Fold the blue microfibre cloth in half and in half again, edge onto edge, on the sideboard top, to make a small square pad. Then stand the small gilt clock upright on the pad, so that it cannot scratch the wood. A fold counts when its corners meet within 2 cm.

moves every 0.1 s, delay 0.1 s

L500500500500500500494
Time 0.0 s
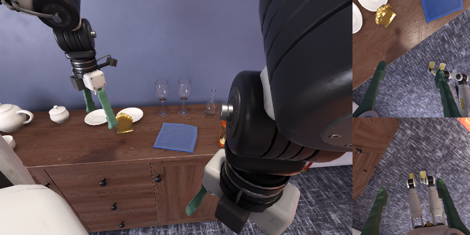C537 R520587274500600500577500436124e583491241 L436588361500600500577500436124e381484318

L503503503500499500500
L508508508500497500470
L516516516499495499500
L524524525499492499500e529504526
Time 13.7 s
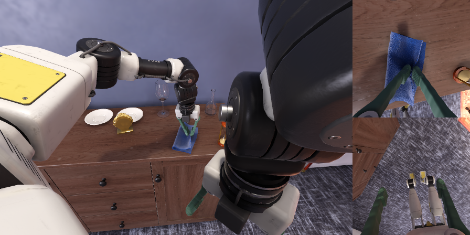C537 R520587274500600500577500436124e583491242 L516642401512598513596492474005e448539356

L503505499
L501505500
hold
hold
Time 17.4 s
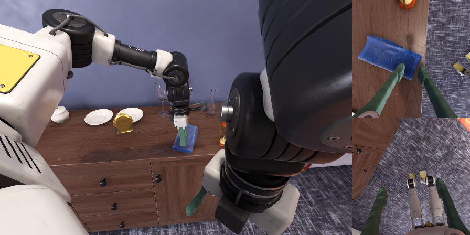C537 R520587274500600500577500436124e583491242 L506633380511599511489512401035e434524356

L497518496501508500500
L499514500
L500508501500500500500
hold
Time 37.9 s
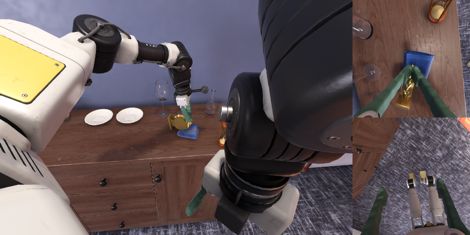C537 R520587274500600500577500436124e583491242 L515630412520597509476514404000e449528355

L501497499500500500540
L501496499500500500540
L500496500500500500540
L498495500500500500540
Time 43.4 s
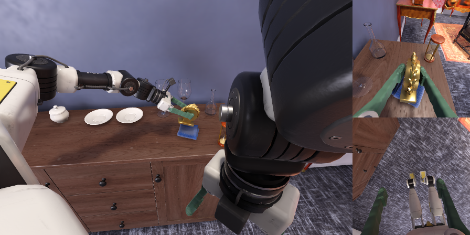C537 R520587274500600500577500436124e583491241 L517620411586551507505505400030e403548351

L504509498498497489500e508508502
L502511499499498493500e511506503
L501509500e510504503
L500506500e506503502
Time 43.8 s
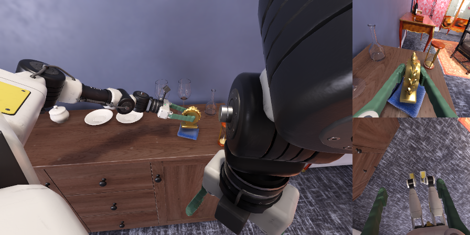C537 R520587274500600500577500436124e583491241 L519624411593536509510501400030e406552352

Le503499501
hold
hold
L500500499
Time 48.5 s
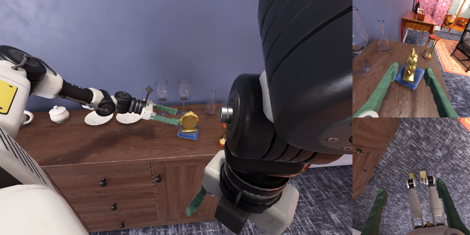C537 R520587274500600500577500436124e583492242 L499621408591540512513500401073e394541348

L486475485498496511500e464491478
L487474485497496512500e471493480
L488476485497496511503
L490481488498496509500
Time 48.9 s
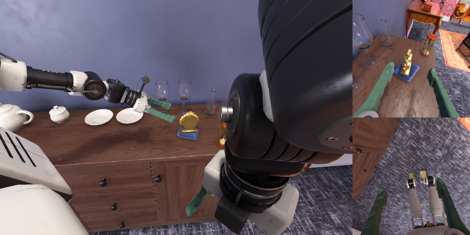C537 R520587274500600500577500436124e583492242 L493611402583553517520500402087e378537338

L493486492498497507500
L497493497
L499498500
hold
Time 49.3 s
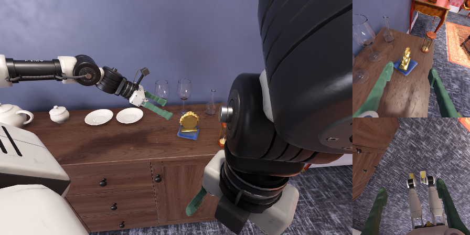C537 R520587274500600500577500436124e583492242 L489604398577561519524500403090e374536335

hold
hold
hold
hold
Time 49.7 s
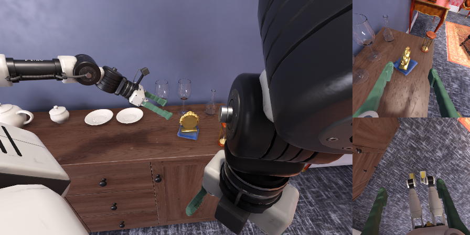C537 R520587274500600500577500436124e583491242 L489604398577561519524499403090e374536335

hold
hold
hold
hold
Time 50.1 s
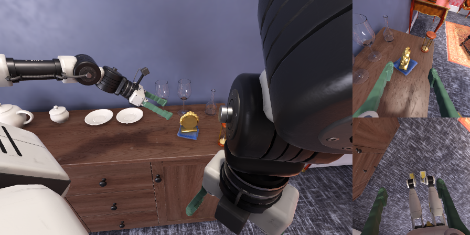C537 R520587274500600500577500436124e583491242 L489604398577561518524499403090e374536335

done
